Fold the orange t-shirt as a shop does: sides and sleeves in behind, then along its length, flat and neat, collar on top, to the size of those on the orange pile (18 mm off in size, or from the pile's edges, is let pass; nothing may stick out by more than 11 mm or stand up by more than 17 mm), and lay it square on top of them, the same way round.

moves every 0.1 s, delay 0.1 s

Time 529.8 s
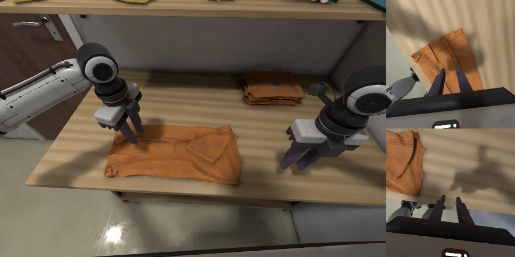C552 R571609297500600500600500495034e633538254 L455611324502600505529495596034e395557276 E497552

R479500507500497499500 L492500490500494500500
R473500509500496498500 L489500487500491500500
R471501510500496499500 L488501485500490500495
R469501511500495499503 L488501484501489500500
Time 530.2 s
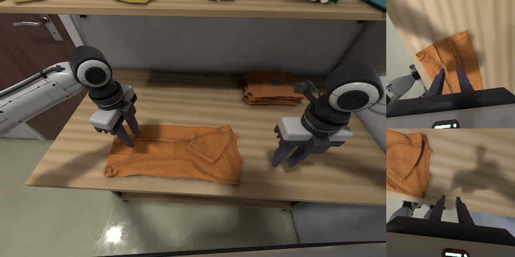C552 R564609299502600500600498498034e629540263 L452610320501600506521494598037e392557273 E497552

R468501511501494498495 L487500483501488500500
R467502511501494498500 L487500484500487500500
R468502511500494499500 L487501484500487500500
R470503510500494499505e473500525 L488502485500486500500
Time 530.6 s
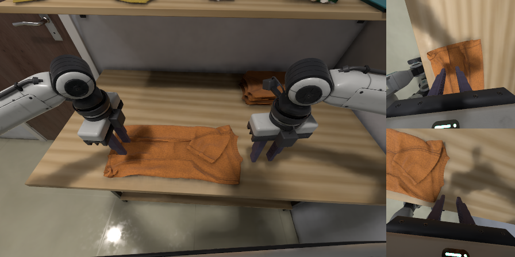C552 R549609304504600501600496507037e617542277 L447611313500600507503493600032e386558267 E497552

R472503509501493498500 L490501486500485500500
R476503508501493498500 L492501488500485500500
R480504507500494499500 L494502491500486500500
R484505505500495499500 L496502493500488501500
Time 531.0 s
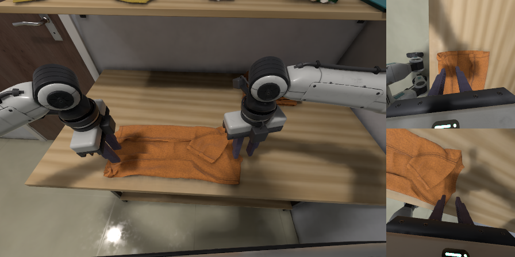C552 R537610308507600501598493517032e605543288 L442611307499600508481492598032e381558261 E497552

R487505503501496499500 L498503495500491501500
R490507502 L499506496500495500500
R492509502500499500500 L500508497
R494509501 L500509498
